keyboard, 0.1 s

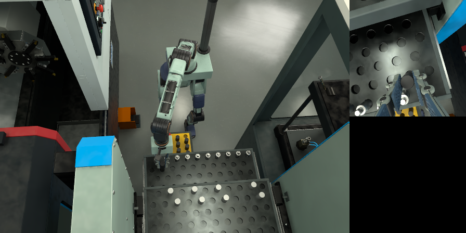R -7 1367 459, 2 97 -25, -100 0 -8, 24. Base. Camera 1723, 3 88 47, 100 -4 0

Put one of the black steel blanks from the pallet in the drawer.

> f3 x10
